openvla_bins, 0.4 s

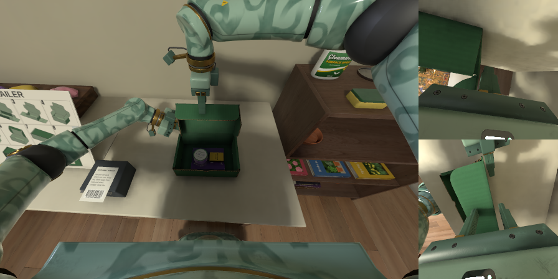R -21 -114 452, -1 59 81, 3 -81 59, 46. L -87 -40 605, 85 33 41, 3 -81 58, 0. Base. Head 0 54. Camera 1315, 0 -58 -81

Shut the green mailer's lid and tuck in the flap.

127 135 126 128 128 128 106 131 130 129 128 128 128 0 128 128 128 128 128
